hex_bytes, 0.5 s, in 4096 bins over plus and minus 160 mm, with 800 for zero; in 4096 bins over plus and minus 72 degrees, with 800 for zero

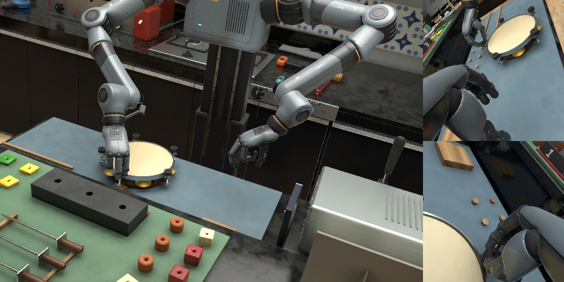R -168 741 1101, 1 100 1, 28 1 -96, 10, tips 15 34 122, 25 60 124, 6 61 123, -13 41 60. L 201 674 1128, 0 100 0, 99 0 15, 55, tips 16 -11 123, 27 -83 125, 6 -83 125, -13 -40 66. Base. Camera 815, 7 48 88, 99 -14 0

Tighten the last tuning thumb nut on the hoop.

8048137FE803805A74FFF80B7EC8097FE8138048008067FD7FE8117E28008008008008008006B3800800800800800800800800800800800800800800800
